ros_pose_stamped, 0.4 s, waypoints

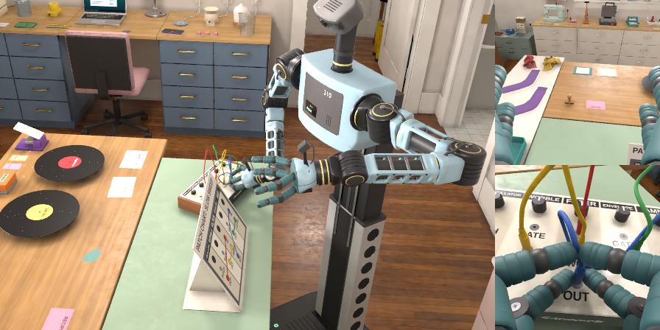R 225 -394 93, 48 -77 -43, -81 -57 11, 0, tips 19 -7 110, 19 8 110, -19 12 129, -19 -10 128. L 544 331 630, 88 -45 -15, -45 -89 0, 112, tips 19 66 131, 19 -66 131, -19 -66 131, -19 66 131. Base. Camera 1122 1247 1374, -43 -72 -54, -87 50 2
right_pose: {position: {x: 0.2252, y: -0.3939, z: 0.0928}, orientation: {x: 0.763, y: -0.362, z: 0.452, w: 0.287}}
right_gripper: {position: 0.0000}
right_thumb: {thumb_x: 0.0186, thumb_y: -0.0072, thumb_z: 0.1103}
right_index: {index_x: 0.0186, index_y: 0.0085, index_z: 0.1100}
right_middle: {middle_x: -0.0186, middle_y: 0.0117, middle_z: 0.1289}
right_ring: {ring_x: -0.0186, ring_y: -0.0095, ring_z: 0.1283}
left_pose: {position: {x: 0.5440, y: 0.3306, z: 0.6302}, orientation: {x: 0.738, y: -0.176, z: 0.633, w: 0.154}}
left_gripper: {position: 0.1117}
left_thumb: {thumb_x: 0.0186, thumb_y: 0.0661, thumb_z: 0.1311}
left_index: {index_x: 0.0186, index_y: -0.0661, index_z: 0.1310}
left_middle: {middle_x: -0.0186, middle_y: -0.0661, middle_z: 0.1310}
left_ring: {ring_x: -0.0186, ring_y: 0.0661, ring_z: 0.1310}
base: {forward: 0.0000, left: 0.0000, turn_left: 0.000}

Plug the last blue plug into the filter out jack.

right_pose: {position: {x: 0.2249, y: -0.3943, z: 0.0888}, orientation: {x: 0.763, y: -0.362, z: 0.452, w: 0.287}}
right_thumb: {thumb_x: 0.0186, thumb_y: -0.0023, thumb_z: 0.1070}
right_index: {index_x: 0.0186, index_y: 0.0018, index_z: 0.1062}
right_middle: {middle_x: -0.0186, middle_y: 0.0042, middle_z: 0.1262}
right_ring: {ring_x: -0.0186, ring_y: -0.0029, ring_z: 0.1258}
left_pose: {position: {x: 0.5443, y: 0.3300, z: 0.6303}, orientation: {x: 0.738, y: -0.176, z: 0.633, w: 0.154}}
